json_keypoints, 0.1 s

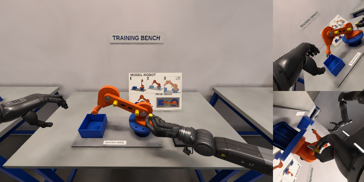R 463 -75 987, 91 42 -1, -42 91 0, 15, tips 16 33 124, 24 62 125, 6 63 125, -10 43 56, -22 42 51. L 390 304 1086, 39 -18 -91, -82 39 -43, 60, tips 15 -9 124, 21 -84 125, 5 -84 125, -12 -85 121, -27 -87 109. Base. Head 0 29. Camera 118 1 1368, 84 0 -54, 0 -100 0
{"right": {"points": [353.8, -125.5, 987.9, 470.0, -91.2, 987.2, 455.6, -59.7, 987.2], "thumb": [15.5, 32.9, 123.7], "index": [24.3, 62.3, 125.0], "middle": [5.7, 62.6, 124.6], "ring": [-10.2, 43.4, 55.7], "little": [-21.9, 41.9, 51.1]}, "left": {"points": [343.4, 325.5, 1194.5, 357.1, 319.9, 1068.9, 422.5, 288.7, 1102.9], "thumb": [15.3, -8.9, 123.8], "index": [20.7, -83.8, 125.1], "middle": [4.5, -84.3, 124.8], "ring": [-12.4, -84.8, 121.3], "little": [-27.3, -87.1, 109.5]}, "base": [0.0, 0.0, 0.000], "head": [-0.002, 0.500]}

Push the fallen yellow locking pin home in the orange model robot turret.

{"right": {"points": [352.6, -128.7, 981.5, 465.8, -87.7, 978.4, 457.4, -69.5, 978.1], "thumb": [16.1, 43.0, 120.7], "index": [23.5, 56.9, 123.3], "middle": [5.8, 58.3, 122.7], "ring": [-10.2, 43.1, 55.5], "little": [-21.2, 41.2, 51.3]}, "left": {"points": [343.3, 325.4, 1194.5, 357.2, 319.8, 1068.9, 422.5, 288.6, 1102.9], "thumb": [15.4, -9.0, 123.9], "index": [20.6, -84.0, 125.1], "middle": [4.5, -84.1, 124.7], "ring": [-12.4, -85.0, 121.3], "little": [-27.0, -86.4, 109.4]}, "base": [0.1, 0.0, 0.000]}
